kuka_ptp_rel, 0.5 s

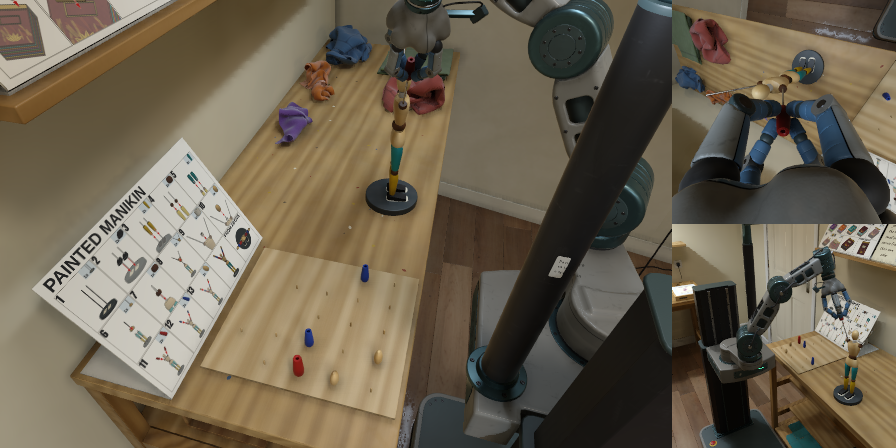R joints -9 -62 24 46 -78 114 -2, 385 396 403, 45 9 -89, -76 56 -33, 17, tips 0 -18 157, 17 0 157, 0 18 157, -19 0 157. Torso joints 590. Base. Camera -446 306 758, 70 20 -68, 28 -96 0

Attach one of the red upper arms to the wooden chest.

PTP_REL {A1 -0.07, A2 0.07, A3 0.01, A4 0.00, A5 0.00, A6 0.00, A7 -0.01}
GRIP(16.9)
SET_thumb({thumb_x 0.0, thumb_y -2.0, thumb_z 0.5})
SET_index({index_x 4.8, index_y 0.0, index_z 1.7})
SET_middle({middle_x 0.0, middle_y 5.2, middle_z 1.7})
SET_ring({ring_x -5.1, ring_y 0.0, ring_z 1.5})
